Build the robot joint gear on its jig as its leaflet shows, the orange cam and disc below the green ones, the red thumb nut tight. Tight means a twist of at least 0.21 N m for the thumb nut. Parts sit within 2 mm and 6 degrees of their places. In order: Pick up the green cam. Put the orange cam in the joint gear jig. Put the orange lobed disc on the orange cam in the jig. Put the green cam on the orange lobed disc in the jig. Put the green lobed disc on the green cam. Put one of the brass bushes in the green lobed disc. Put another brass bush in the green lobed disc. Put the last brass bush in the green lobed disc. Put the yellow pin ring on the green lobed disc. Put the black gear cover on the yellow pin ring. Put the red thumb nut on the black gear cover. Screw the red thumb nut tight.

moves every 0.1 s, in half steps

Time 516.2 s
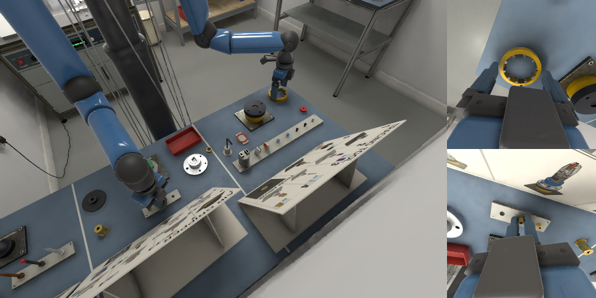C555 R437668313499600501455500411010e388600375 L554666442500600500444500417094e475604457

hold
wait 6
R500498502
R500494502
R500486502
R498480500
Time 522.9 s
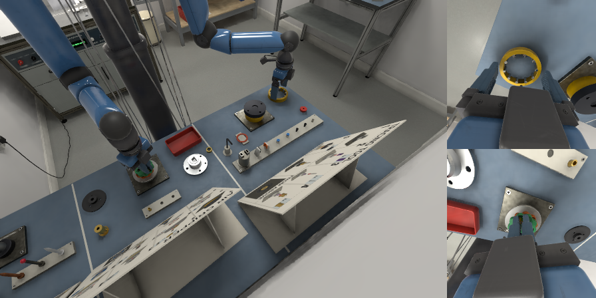C555 R423660340500600500454500411008e369605400 L554666442500600500444500417094e475604457

hold
hold
hold
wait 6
R500498500
R500496500
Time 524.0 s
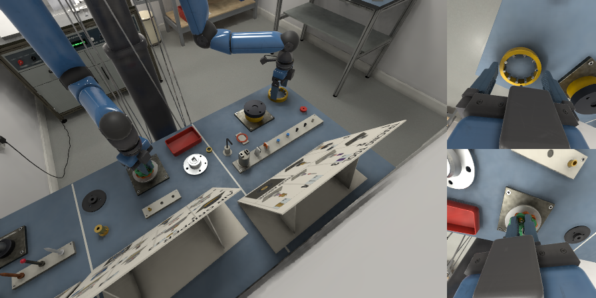C555 R423659340500600500454500411016e369605400 L554666442500600500444500417094e475604457

R500492500
R500490500
R500486500
R500484500
R500480500
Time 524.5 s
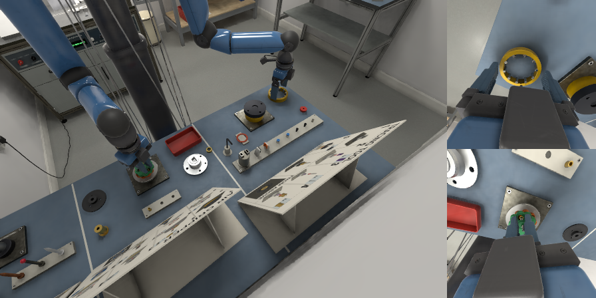C555 R423656340500600500454500411016e369605399 L554666442500600500444500417094e475604457

R500478500
R502480498
R503484496
R502490490500496500500
R503494484500494498500
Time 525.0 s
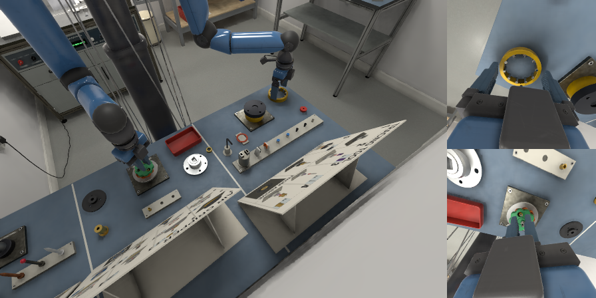C555 R423652340500600500454500411016e371605398 L554666442500600500444500417094e475604457

R505496474500490500500
R506498469500486500500
R505500462500482500500
R506498458500478500500
R506498456500476500500
